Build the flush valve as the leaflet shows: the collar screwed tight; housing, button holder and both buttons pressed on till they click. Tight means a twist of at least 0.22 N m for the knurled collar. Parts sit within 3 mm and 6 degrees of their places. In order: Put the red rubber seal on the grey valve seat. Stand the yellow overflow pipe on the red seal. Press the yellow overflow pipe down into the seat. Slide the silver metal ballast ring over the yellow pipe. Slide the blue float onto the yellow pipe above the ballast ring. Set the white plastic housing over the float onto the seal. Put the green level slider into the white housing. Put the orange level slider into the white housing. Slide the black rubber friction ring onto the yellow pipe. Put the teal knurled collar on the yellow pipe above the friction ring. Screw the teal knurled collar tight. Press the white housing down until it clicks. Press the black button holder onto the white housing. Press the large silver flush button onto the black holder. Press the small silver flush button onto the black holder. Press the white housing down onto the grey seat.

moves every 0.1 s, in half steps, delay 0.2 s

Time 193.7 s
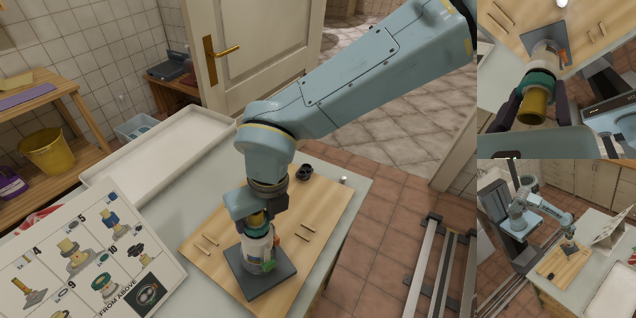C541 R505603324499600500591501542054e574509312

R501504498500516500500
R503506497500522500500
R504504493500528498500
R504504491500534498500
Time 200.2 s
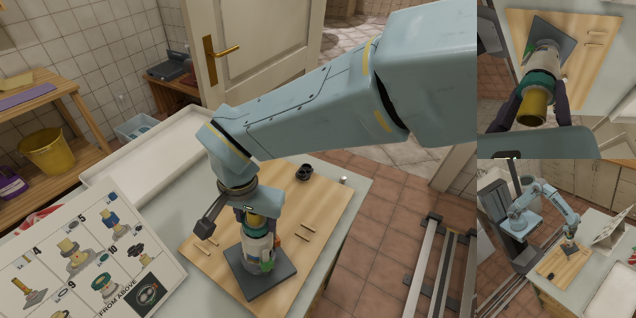C541 R493603324501600500408501540054e550512281

R504506507500538502500
R504506507500538502500
R503506505500540502500
R505506505500538500500
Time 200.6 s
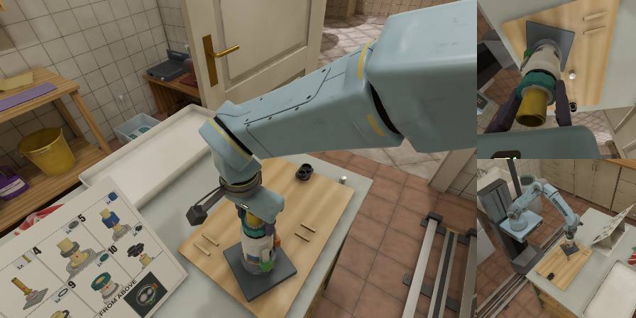C541 R494603325501600500423501564054e548513279

R505508505500538500500
R507508504500540502500
R507508504500538502500
R507506504500538500500
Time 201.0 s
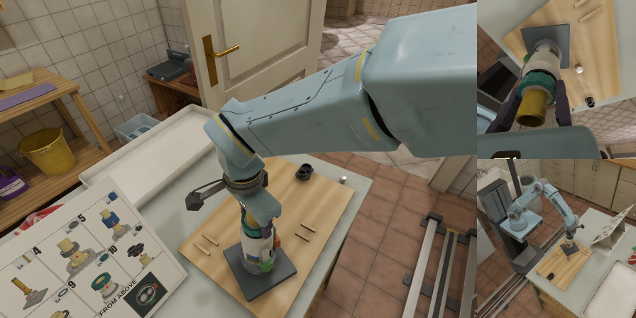C541 R495603327500600499445501583054e547514278

R507506502502538500500
R509506502502538500500
R509506502500540500500
R509506502500540500500
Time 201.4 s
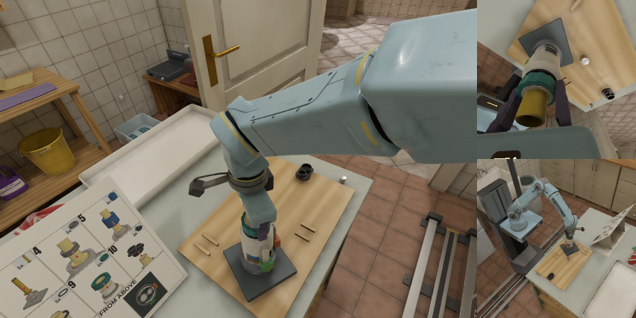C541 R497603327500600499470500595054e547514275

R508506500502538500500
R508504500500536500500
R506504499500522500500
hold
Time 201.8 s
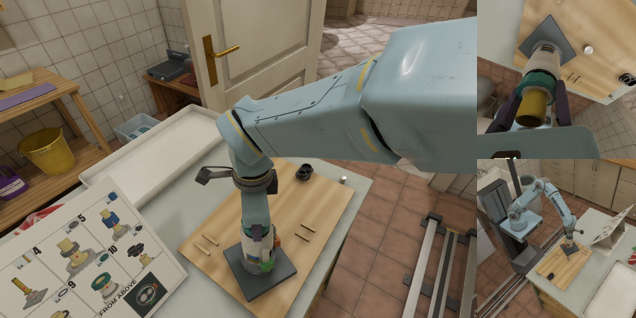C541 R499603328500600500499500600054e546514273

hold
hold
R500504500500500498515
R500504500500500498513
R501502504502500500500
